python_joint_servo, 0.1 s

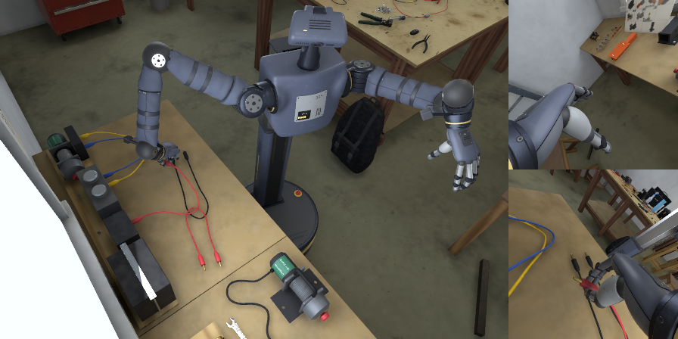R joints 31 129 -98 112 -56 66 8, -6 -537 95, -4 -2 -100, -66 75 1, 11, tips 15 31 124, 23 57 126, 7 58 125, -10 43 56, -22 41 51. L joints 99 32 -55 88 65 -107 45, 586 170 461, 0 0 -100, -100 0 0, 96, tips 15 12 123, 21 -106 124, 4 -106 125, -13 -107 122, -28 -104 102. Torso joints 755. Base. Camera 962 -593 1248, -56 26 -79, 36 93 5
right.servo_j([0.547, 2.251, -1.715, 1.958, -0.984, 1.144, 0.145])
right.gripper.move(0.011)
right.move_thumb(0.015, 0.031, 0.124)
right.move_index(0.023, 0.057, 0.126)
right.move_middle(0.007, 0.058, 0.125)
right.move_ring(-0.010, 0.043, 0.056)
right.move_little(-0.022, 0.041, 0.051)
left.servo_j([1.736, 0.551, -0.957, 1.533, 1.133, -1.873, 0.788])
left.gripper.move(0.096)
left.move_thumb(0.015, 0.012, 0.123)
left.move_index(0.021, -0.106, 0.124)
left.move_middle(0.004, -0.106, 0.125)
left.move_ring(-0.013, -0.107, 0.122)
left.move_little(-0.028, -0.104, 0.102)
torso.move(0.755)
base.move(0.000, 0.000, 0.000)

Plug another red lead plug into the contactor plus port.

right.servo_j([0.522, 2.222, -1.664, 1.935, -1.068, 1.157, 0.082])
right.gripper.move(0.000)
right.move_thumb(0.016, 0.045, 0.120)
right.move_index(0.022, 0.048, 0.123)
right.move_middle(0.006, 0.052, 0.122)
right.move_little(-0.021, 0.041, 0.051)
